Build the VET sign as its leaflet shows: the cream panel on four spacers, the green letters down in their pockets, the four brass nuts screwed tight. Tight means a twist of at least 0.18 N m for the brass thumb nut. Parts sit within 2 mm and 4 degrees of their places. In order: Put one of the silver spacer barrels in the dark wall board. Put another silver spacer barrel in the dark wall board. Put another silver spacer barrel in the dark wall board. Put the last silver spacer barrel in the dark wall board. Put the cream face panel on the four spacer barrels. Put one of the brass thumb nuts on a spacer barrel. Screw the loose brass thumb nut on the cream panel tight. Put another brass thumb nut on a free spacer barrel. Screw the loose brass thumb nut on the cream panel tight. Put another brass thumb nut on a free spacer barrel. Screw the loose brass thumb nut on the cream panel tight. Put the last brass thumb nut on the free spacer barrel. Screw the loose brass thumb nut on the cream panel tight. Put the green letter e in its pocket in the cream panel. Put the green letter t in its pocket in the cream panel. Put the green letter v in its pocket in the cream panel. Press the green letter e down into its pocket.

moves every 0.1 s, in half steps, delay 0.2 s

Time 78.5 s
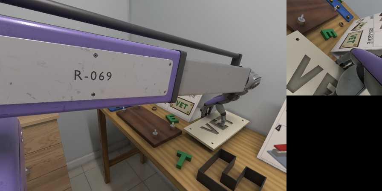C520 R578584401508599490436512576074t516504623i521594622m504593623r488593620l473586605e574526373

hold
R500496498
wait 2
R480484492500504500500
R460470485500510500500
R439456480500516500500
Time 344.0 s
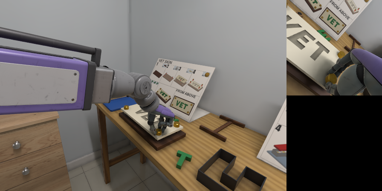C520 R514580373500600500579500561017t515531622i524562623m506564622r492530573l484531563e476524337

R500498498498572500500r500499496
R500498498498600500500t502518493i498491497m500491496r500499496l501500498
R502498498498612500500t505516494i498493498l500500499
R501498496500590498500t505507498i499497499m500495498r500500499
R501496496500550498500t504499501i500501500m499500500r500501502l500500501
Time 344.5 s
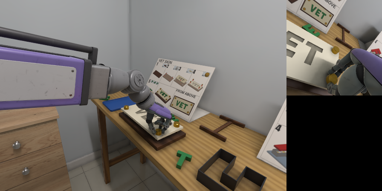C520 R513580373499600500599501517017t509532621i524562623m506565623r492528568l484530558e470524349

hold
Rt503499500m500501500
Ri499500500m500502500
Rt501499499i499501500m500502500
Rt501495500i499505500m500505500r500500501l500500502
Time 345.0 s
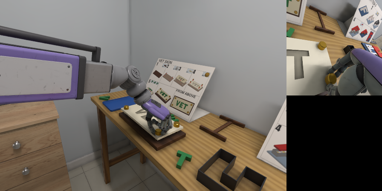C520 R514580373499600500599501485022t512529621i524565623m505567623r492529570l483530559e470524354

Rt503493500i499508500m500506500r500501503l500501505
Rt503496501m501504500
Ri500502500m501500500r500501503l499502508
Rr500501503
Rt500501500r500501503l499501505
Rt500501500r499501503l500501504
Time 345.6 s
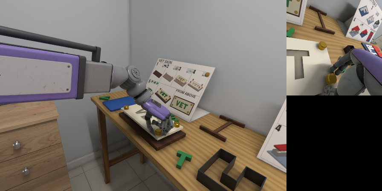C520 R514580373499600500599501485033t515523622i523571623m506571623r492530574l482531567e470524354

Rl500501502
Rl500501502
R500496498
R500484498
R500472498
R500466498
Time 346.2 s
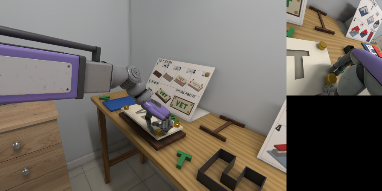C520 R514579373499600500599501485031t515524622i523571623m506570623r491532578l482533570e470523354

R500470498
hold
R500492498
hold
hold
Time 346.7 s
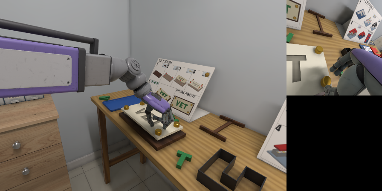C520 R513573373499600500599501485031t515524622i523571623m506570623r491532578l482533570e470519354

hold
Rt500499500i500502500m500499500
Rt500491502i499511500m499491495
Rt500479502i496522499m498481486
Rt500471500i494528496m499474476
Rt501474498i495522495m501477475
Rt500484498i495512496m502485478
Rm501493488
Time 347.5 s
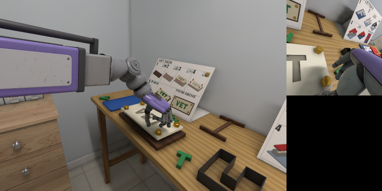C520 R513573373499600500599501485055t515501624i519595621m505548605r491532578l482533570e470519354

Rm500497493
hold
R505492507505500495500t500504500i500497501m500499498
R514482522512496487500t500507500i500494502
R526474540518492478500t500510500i500491503
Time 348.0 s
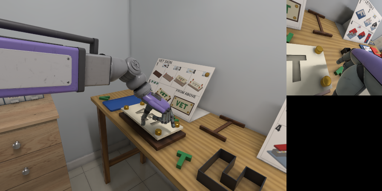C520 R514573373500600500599500485064t515490622i515603618m506537588r491532578l482533570e470519354

R534470557523488473500t500511499i500492502
R541472571525484471500t500511500i500494502
R546478587523480471500t500511500i500493501
R550492598516474476500t500510500i500493501
R549508604507470482500i500491501
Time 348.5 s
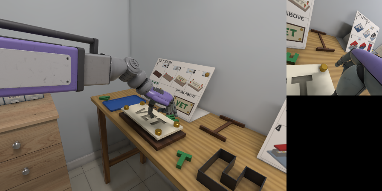C520 R522567386518597517598483493044t515505622i515592622m506536587r491532578l482533570e471520358

R547524603495468493500t500506500i499491501
R539538596485470505500t500499500i500488500m500500499l501500500
R532548581476476515500t501514498i502474498m500499496r501499496l501499498
R523552565474482522500t500495500i500499500m500500499r500499500l501500501
R516548548473486526500t500498500m500500501
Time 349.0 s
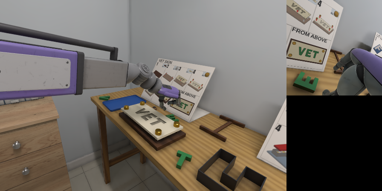C520 R533572411519596519596478517028t515514622i515577623m506536587r491532578l482532570e484526376

R509540535474490525500t500496501i499510501r500500501
R506526519481492518500t500501500i500506500
R502512508
R500500500
hold
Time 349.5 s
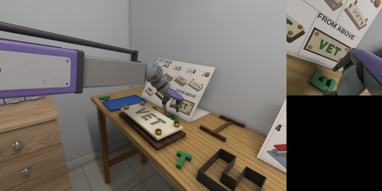C520 R535583420500600500596500528027t515516622i515579623m506536587r491531578l482532570e494528389

hold
R501516496502502500500
R501534494
R501544494500502500500
R499536496
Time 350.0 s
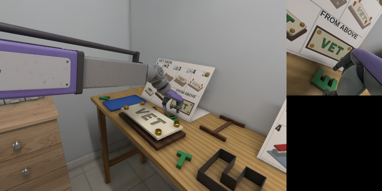C520 R535587420500600500596500528027t515516622i515580623m506536587r491531578l482532570e494531389

R500520498
hold
R499500496
Rt500502500i499499500
Rt500505500i499496500
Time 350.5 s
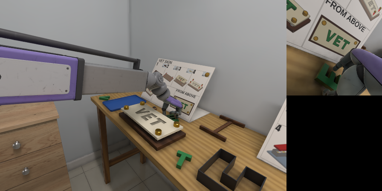C520 R535591420500600500596500527027t515516622i515580623m506536587r491531578l482532570e494535389

Ri500497500
Rt500503500i500498500
Ri500499500
Rt500501500i500496500
Rt500503500i500492500
Rt500504500i500492500
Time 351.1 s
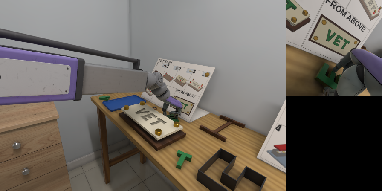C520 R535591420500600500596500527020t515521622i515576623m506536587r491531578l482532570e494536389

Rt500504500i500492500
Rt500504499
Rt501511497i502488498m500499497r500499497l501500498
Rt502519494i503482496m500498496r500499496l501499496
Rt502520494i503481496m500498496r500499496l502499496
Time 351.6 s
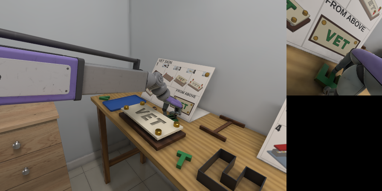C520 R535591420500600500596500527016t515522622i515569623m506536586r492531577l482532569e494535389

Ri502480496m500498496r500499496l502499496
Rm500498496r500499496l501499496
Rm500499496r500499496l501499496
Rm500499496r500499496l501499496
Rt501519495i503481496m500499496r500499496l501500497
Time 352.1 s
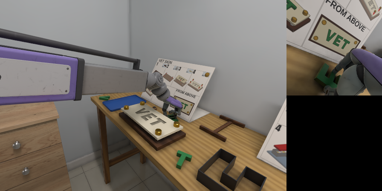C520 R535591420500600500596500527014t515522622i515569623m506533579r492529572l484530562e494536389

R500488498t501518495i503483496m500499496r500499496l500500497
R500476498t501517496m500499496r500499496
R500466498t501516496i502484497m501499496r500499496l500501498
R500462498m500500496r500500496
R500468498i502485497l500501499
Rt501515496m500501498
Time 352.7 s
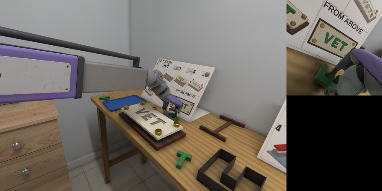C520 R535587420500600500596500527013t515522622i515569623m507532574r492528567l483530558e494531389

R499494496i502485497m500501498r500501498
Rr500501498
Rm500500499r500501498
R498494498500502500500
R491478498502514500500
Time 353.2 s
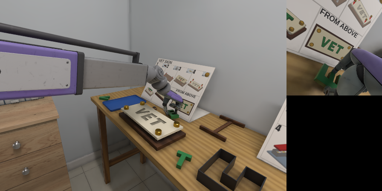C520 R535584420500600500596500527014t515522622i515569623m507533570r492529564l483531557e494529389

R481462498502530500500
R464448493500552500500
R451446487498570502500
R443452481498582500500
R440462475498586500500
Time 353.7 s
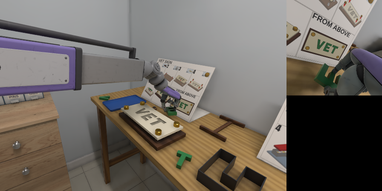C520 R530577419500600501600500503014t515522622i515569623m507533570r492529564l483531557e487522395

R434474466498588500500
R429484459498586500500
R428494455498576500500
R432504454498562502500
R447512461498542502500
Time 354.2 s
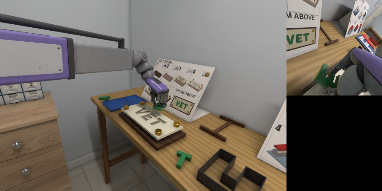C520 R513571411501600501574500433014t515522622i515569623m507533570r492529564l483531557e477518404

R466518474498524502500
R483526487498512502500
R495530493
R499522496
hold
